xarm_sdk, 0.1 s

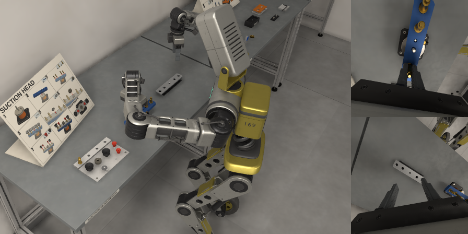R 340 -299 1052, 0 0 -100, -43 90 0, 60. L 440 51 933, 0 0 -100, -94 35 0, 11. Base. Camera 3 1228 2118, 15 -71 -69, -97 -25 5
right.set_servo_cartesian([340.1, -299.2, 1051.6, 179.9, 0.1, -154.7])
right.set_gripper_position(464)
left.set_servo_cartesian([440.0, 51.4, 933.5, -179.8, 0.0, -110.7])
left.set_gripper_position(84)
base.move(0.0, 0.0, 0.0)

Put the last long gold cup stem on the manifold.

right.set_servo_cartesian([340.2, -299.1, 1051.4, 179.9, 0.1, -154.7])
left.set_servo_cartesian([440.0, 51.4, 932.0, -179.9, 0.0, -110.8])
left.set_gripper_position(0)
base.move(0.1, 0.0, 0.0)
